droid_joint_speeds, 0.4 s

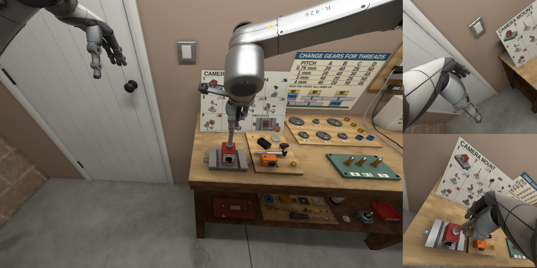R joints 122 51 -102 111 -96 74 -80, 556 -76 179, -1 -1 -100, 96 -28 -1, 21, tips 15 32 134, 26 70 136, 6 69 135, -11 43 72. L joints 75 68 -24 119 80 -110 58, 586 293 354, 0 0 -100, -100 0 0, 104, tips 9 10 133, 25 -112 135, 7 -113 135, -11 -113 131. Torso joints 645. Base. Camera 140 6 484, 77 4 -64, 5 -100 0

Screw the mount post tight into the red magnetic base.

[-0.43, 0.51, 0.22, -0.02, 0.35, -1.03, -2.40, 0.87, 0.002, 0.013, -0.001, 0.000, -0.015, 0.000, -0.002, -0.014, 0.001, 0.000, 0.000, 0.000, -0.01, 0.00, 0.00, 0.00, 0.00, 0.00, 0.00, 0.00, 0.000, 0.000, 0.000, 0.000, 0.000, 0.000, 0.000, 0.000, 0.000, 0.000, 0.000, 0.000, 0.000, 0.000, 0.000, 0.000]
